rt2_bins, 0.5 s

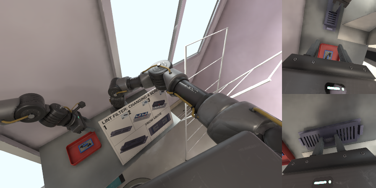R 562 -61 924, 10 3 -99, 28 -96 0, 35. L 510 120 1019, 12 -40 -91, -96 -28 0, 60. Base. Camera 123 -30 1591, 64 -26 -73, -38 -93 0

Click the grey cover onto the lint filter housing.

0 128 127 137 128 128 128 255 128 128 128 128 128 128 116 128 128 128
